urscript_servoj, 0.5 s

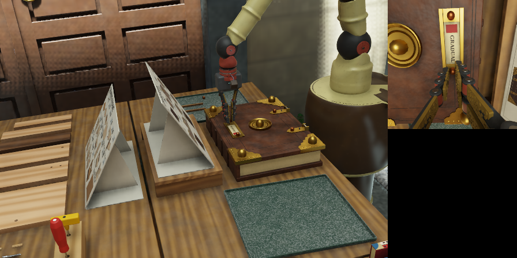R joints 9 10 34 95 0 41 93, 553 -82 979, 0 0 -100, 98 -21 0, 11. Torso joints 259. Base. Camera 1263 1250 1720, -34 -82 -46, -91 42 -7
servoj([0.1558, 0.1661, 0.5969, 1.6613, -0.0016, 0.7129, 1.6240])
rq_move(234)
set_torso([0.259])
set_base([0.000, 0.000, 0.0000])

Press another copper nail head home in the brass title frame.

servoj([0.1561, 0.1714, 0.6006, 1.6600, -0.0016, 0.7052, 1.6237])
rq_move(255)
set_base([0.000, 0.000, 0.0002])
